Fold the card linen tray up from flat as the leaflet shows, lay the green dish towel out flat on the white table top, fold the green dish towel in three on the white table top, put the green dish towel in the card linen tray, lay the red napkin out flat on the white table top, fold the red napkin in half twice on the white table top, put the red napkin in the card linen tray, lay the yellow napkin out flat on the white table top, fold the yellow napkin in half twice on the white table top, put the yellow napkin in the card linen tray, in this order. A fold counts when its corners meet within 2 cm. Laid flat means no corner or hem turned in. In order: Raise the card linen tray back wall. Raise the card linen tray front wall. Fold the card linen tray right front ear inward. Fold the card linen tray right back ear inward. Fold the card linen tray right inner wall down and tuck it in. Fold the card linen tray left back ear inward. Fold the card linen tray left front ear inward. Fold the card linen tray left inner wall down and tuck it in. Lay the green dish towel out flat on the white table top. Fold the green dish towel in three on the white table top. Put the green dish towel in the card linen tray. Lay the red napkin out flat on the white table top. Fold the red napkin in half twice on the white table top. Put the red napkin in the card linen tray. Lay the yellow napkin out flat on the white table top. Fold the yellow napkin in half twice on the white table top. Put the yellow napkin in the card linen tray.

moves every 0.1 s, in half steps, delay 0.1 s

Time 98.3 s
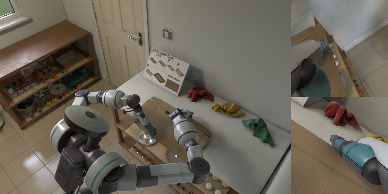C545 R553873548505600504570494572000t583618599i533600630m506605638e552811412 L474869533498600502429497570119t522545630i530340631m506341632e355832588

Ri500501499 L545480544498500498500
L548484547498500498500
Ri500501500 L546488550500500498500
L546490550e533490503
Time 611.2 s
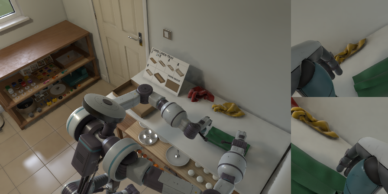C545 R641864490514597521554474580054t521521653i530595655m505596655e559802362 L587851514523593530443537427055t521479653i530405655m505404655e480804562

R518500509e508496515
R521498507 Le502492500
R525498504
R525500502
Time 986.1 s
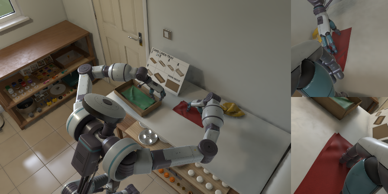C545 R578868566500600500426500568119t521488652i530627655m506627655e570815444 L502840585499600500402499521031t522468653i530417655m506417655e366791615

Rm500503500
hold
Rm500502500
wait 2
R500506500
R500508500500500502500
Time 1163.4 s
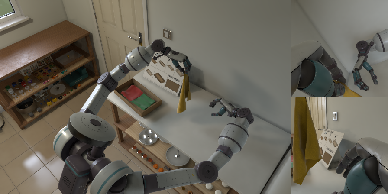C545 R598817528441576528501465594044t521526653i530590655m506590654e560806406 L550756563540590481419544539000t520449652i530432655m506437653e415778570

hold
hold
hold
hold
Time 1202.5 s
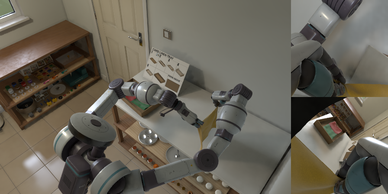C545 R601796521511596527419493558000t518547655i530561654m506563655e559784412 L561793480557580519445521581000t520449652i530432655m506437653e434787561

hold
hold
hold
hold
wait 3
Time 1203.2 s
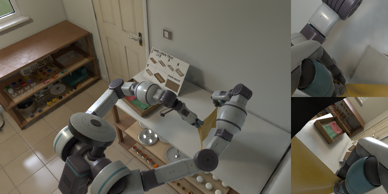C545 R601796521511596527419493558000t518547655i530561654m506563655e559784412 L561793480557580519445521581000t520449652i530432655m506437653e434787561

hold
hold
hold
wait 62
R498510502498500498500 L498510502498500500500
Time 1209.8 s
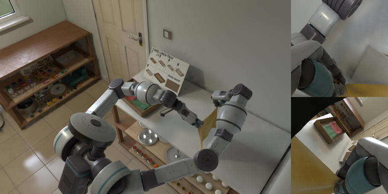C545 R601796521511596527419493558000t518547655i530561654m506563655e559784412 L561793480557580519445521581000t520449652i530432655m506437653e434787561

R495520505498502498500 L495520505
R493526509498504498500 L491526507
R493526509498506498500 L491524507
R489526510497506496500 L491524507498500498500
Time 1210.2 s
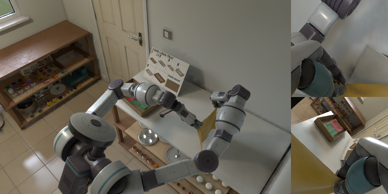C545 R600800522512596525420495560000t518547655i530561654m506563655e560786411 L560797481557580518445521581000t520449652i530432655m506437653e433789562

R488528512e502510488 L489526510
R486528514500504498500 L488526514
R486526516498504498500 L484526517
R481526519497504496500 L481528519498500500500
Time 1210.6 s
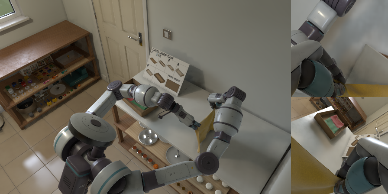C545 R598806525515596523422497563000t518547655i530561654m506563655e560788409 L558802483558580517445522580000t520449652i530432655m506437653e430793564

R477528524497504496500 L477528522498500498500
R475530524497504496500 L475528524498500498500e462520518
R477530522 L475530524e462518518
R477528522500502498500 L473530524498500500500e462520518
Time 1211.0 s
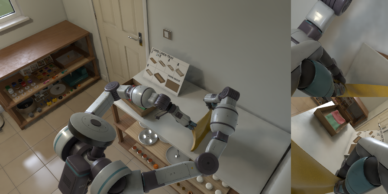C545 R594811529518596521424500565000t518547655i530561654m506563655e560791409 L553808488559579516445524580000t520449652i530432655m506437653e424798568

R475530524498502498500 L473532524e462524518
R476524526 L474528526498500500500e460522516
R474524526498502498500 L473526524e460520514
R475526522497502496500 L473526522498500498500e462520514
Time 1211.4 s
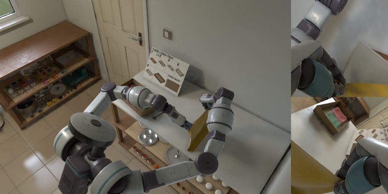C545 R589817534519596519425502566000t518547655i530561654m506563655e560793411 L548814493559579516445525580000t520449652i530432655m506437653e416803571

R477528520 L475526520
R479528519500502498500 L477528522498498500500
R481522521500502498500 L481522521500496500500
R481520519498502498500 L481524519500496500500
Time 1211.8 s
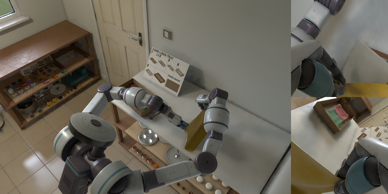C545 R584823538522596518426504567000t518547655i530561654m506563655e560796413 L543819497559579515445526579000t520449652i530432655m506437653e408807574

R480518517498502498500 L480520517
R482518515 L480520517498498500500
R484518513500502498500e498500502 L484520515498496500500
R486518512 L486520514
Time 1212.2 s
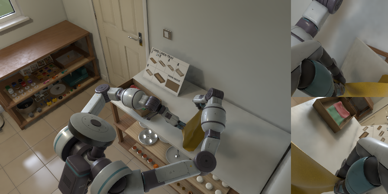C545 R580827542523596516427506568000t518547655i530561654m506563655e559797415 L539823501559579516443527578000t520449652i530432655m506437653e402810575

R486514512 L488514512500498500500
R491514507 L491510507
L497504505
hold
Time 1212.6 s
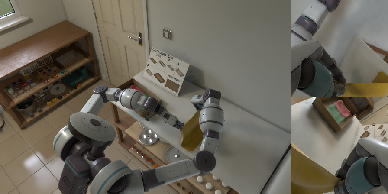C545 R578829544524596516428507569000t518547655i530561654m506563655e559798415 L537826503559579517442527577000t520449652i530432655m506437653e398812576

hold
hold
hold
hold
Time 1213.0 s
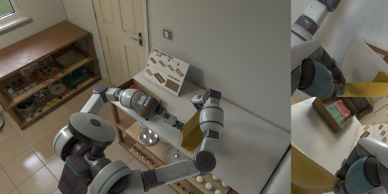C545 R578829544524596516427506569000t518547655i530561654m506563655e559798415 L537826503559579517442527577000t520449652i530432655m506437653e398812576

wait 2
L500500500500500498500
hold
L500500500
hold
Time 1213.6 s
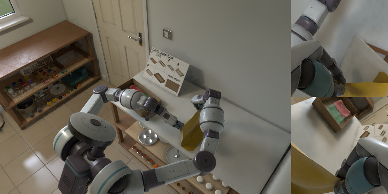C545 R578829544524596516427506569000t518547655i530561654m506563655e559798415 L537826503560579517442528577000t520449652i530432655m506437653e398812576

hold
hold
hold
hold
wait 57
